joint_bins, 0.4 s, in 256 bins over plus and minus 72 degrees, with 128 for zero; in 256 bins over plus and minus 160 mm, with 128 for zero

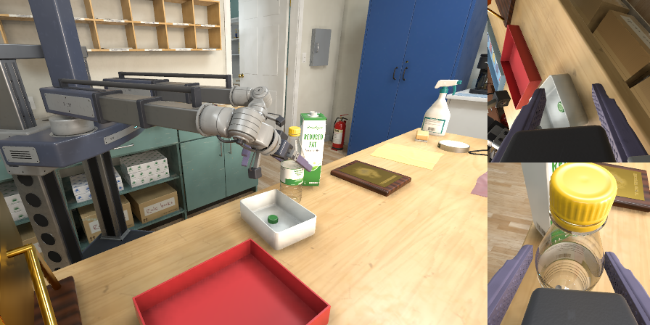R joints 23 159 161 52 -79 -81, 828 -303 114, 48 63 -61, 79 -61 0, 80. L joints -21 147 169 52 -81 -160, 686 -274 113, -14 -78 -61, -12 62 -77, 52. Torso joints 629. Camera 787 -987 398, -14 91 -39, 99 14 -2

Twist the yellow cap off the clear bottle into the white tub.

128 128 128 128 128 128 240 128 128 128 128 128 128 166 128
